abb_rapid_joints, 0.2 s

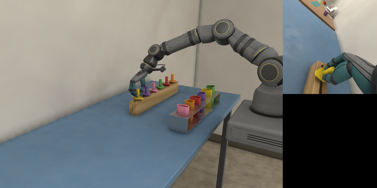R joints 22 56 36 68 6 44 -68, 614 86 94, 0 0 -100, 51 86 0, 11, tips 13 26 105, 20 49 106, 5 50 104. Torso joints 587. Base. Camera 7 1024 452, 50 -81 -30, -85 -53 1
MoveAbsJ [22.0,55.5,35.5,68.2,6.1,44.4,-67.8], vmax, fine, tool0;
g_MoveTo 10.8;
Set_thumb [13.1,26.3,104.6];
Set_index [20.5,49.1,105.8];
Set_middle [5.2,50.3,104.5];
Set_torso [586.8];
Set_base [0.0,0.0,0.0];

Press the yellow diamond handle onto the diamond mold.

MoveAbsJ [22.2,53.2,35.8,67.7,6.3,46.9,-66.6], vmax, fine, tool0;
g_MoveTo 8.1;
Set_thumb [14.0,27.5,103.7];
Set_index [19.5,47.2,104.8];
Set_middle [5.2,50.4,104.5];
Set_base [0.0,0.1,0.0];
